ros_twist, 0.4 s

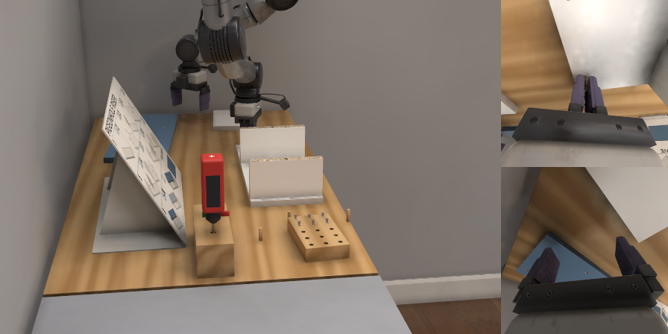R 447 -117 845, 0 0 -100, -99 -14 0, 94. L 135 -27 826, 0 0 -100, -44 90 0, 6. Base. Camera -1131 1452 1477, 61 -71 -36, -76 -65 -1

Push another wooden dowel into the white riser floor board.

right_twist: {linear: {x: 0.000, y: 0.000, z: 0.000}, angular: {x: 0.00, y: 0.00, z: 0.00}}
right_gripper: {position: 0.094}
left_twist: {linear: {x: 0.000, y: 0.001, z: -0.003}, angular: {x: 0.00, y: 0.00, z: 0.00}}
left_gripper: {position: 0.000}
cmd_vel: {linear: {x: 0.000, y: 0.000}, angular: {z: 0.000}}
